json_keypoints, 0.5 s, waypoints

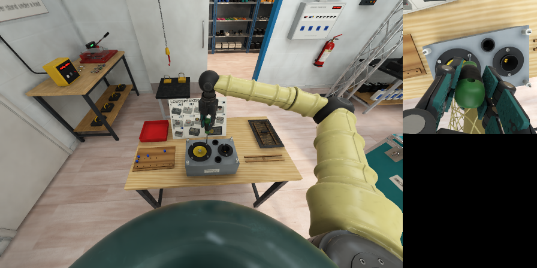R 641 -86 318, 0 -1 -100, -49 -87 1, 31. Base. Head -5 48. Camera 129 -7 811, 67 -6 -74, -9 -100 0
{"arm": {"points": [641.9, -85.0, 438.2, 654.0, -63.6, 318.1, 629.0, -107.6, 318.4]}, "base": [0.0, 0.0, 0.000], "head": [-0.087, 0.838]}

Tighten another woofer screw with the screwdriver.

{"arm": {"points": [643.0, -82.5, 439.3, 637.0, -74.5, 319.3, 647.1, -91.8, 319.4]}, "head": [-0.086, 0.838]}
